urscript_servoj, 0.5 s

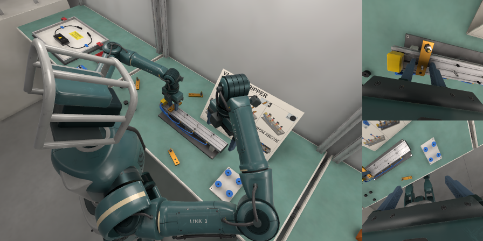R joints 111 35 -72 99 -66 115 -107, 393 -139 363, 0 0 -100, 0 -100 0, 110. L joints 96 59 -105 113 -91 79 71, 418 260 86, 1 -1 -100, 30 -95 1, 36. Torso joints 419. Base. Camera 97 -398 923, 30 53 -80, 87 -49 0
servoj([1.9416, 0.6031, -1.2628, 1.7280, -1.1488, 2.0102, -1.8716]) # right
rq_move(0) # right
servoj([1.6804, 1.0373, -1.8377, 1.9706, -1.5874, 1.3795, 1.2317]) # left
rq_move(171) # left
set_torso([0.419])
set_base([0.000, 0.000, 0.0000])

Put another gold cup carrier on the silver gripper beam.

servoj([1.9412, 0.6022, -1.2633, 1.7267, -1.1495, 2.0101, -1.8723]) # right
servoj([1.7483, 1.0100, -1.7699, 1.8489, -1.4819, 1.4924, 0.9898]) # left
